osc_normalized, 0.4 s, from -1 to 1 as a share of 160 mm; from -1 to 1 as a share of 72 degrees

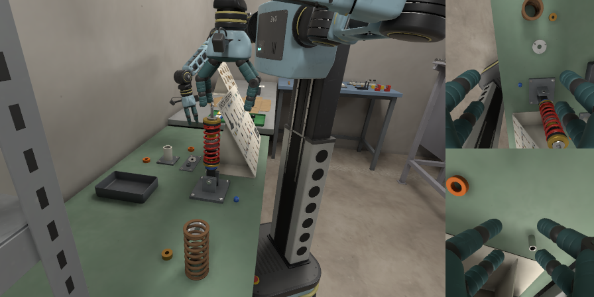R 309 -388 123, -19 2 -98, -6 -100 0, 34, tips 19 -25 131, 19 25 131, -19 24 131, -19 -25 131. L 378 339 394, 0 0 -100, 84 -55 0, 77, tips 19 47 131, 19 -47 131, -19 -47 131, -19 47 131. Base. Camera 550 828 511, -29 -87 -40, -95 31 3

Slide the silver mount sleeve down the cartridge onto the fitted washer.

[-0.337, -0.076, -0.227, 0.004, 0.037, -0.042, 0.40, 0.000, 0.000, 0.000, 0.000, 0.000, 0.000, 0.000, 0.000, 0.000, 0.000, 0.000, 0.000, 0.000, 0.000, 0.000, 0.000, 0.000, 0.000, -0.38, 0.000, 0.000, 0.000, 0.000, 0.000, 0.000, 0.000, 0.000, 0.000, 0.000, 0.000, 0.000, 0.000, 0.000, 0.000]
